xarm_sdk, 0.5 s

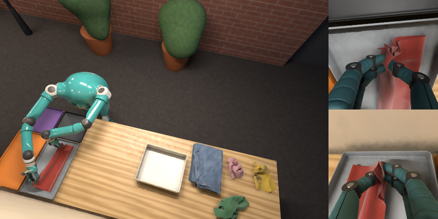R 847 -225 879, 74 10 -67, -2 -99 -17, 0, tips 0 -11 147, 12 7 148, -12 5 148. L 541 -132 865, 8 -1 -100, 32 95 1, 0, tips 0 15 145, 12 -4 146, -12 -1 146. Base. Camera 1011 742 2483, -48 3 -87, -3 100 5
right.set_servo_cartesian([846.8, -224.8, 879.0, -165.8, -46.4, -11.6])
right.set_gripper_position(0)
right.move_thumb(0.0, -10.8, 146.6)
right.move_index(11.5, 7.1, 147.5)
right.move_middle(-11.5, 5.4, 147.6)
left.set_servo_cartesian([540.9, -132.3, 864.8, 179.2, 4.5, 161.1])
left.set_gripper_position(0)
left.move_thumb(0.0, 14.8, 144.5)
left.move_index(11.5, -3.5, 145.5)
left.move_middle(-11.5, -0.9, 146.1)
base.move(0.0, 0.0, 0.0)

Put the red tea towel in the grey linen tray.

right.set_servo_cartesian([844.0, -252.1, 862.3, -164.7, -44.8, -11.9])
right.move_thumb(0.0, 8.2, 137.0)
right.move_index(11.5, -7.1, 140.8)
right.move_middle(-11.5, -9.5, 140.2)
left.set_servo_cartesian([537.9, -152.6, 853.9, 179.4, 3.2, 162.5])
left.move_thumb(0.0, -9.4, 131.9)
left.move_index(11.5, 14.6, 135.3)
left.move_middle(-11.5, 18.5, 135.1)
base.move(0.1, -0.1, 0.0)
